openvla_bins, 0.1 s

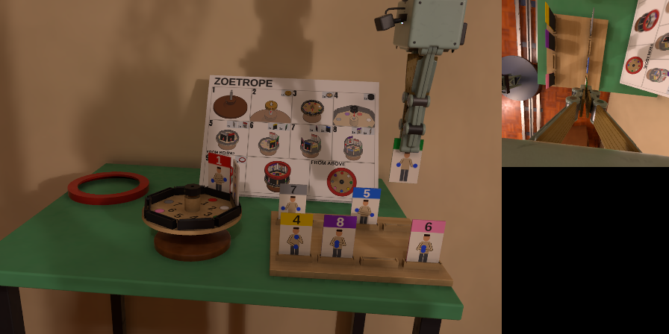R 290 -50 796, -3 95 31, 10 -30 95, 1. Camera 377, 3 -95 -30

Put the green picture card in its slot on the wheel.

121 118 121 127 140 133 0
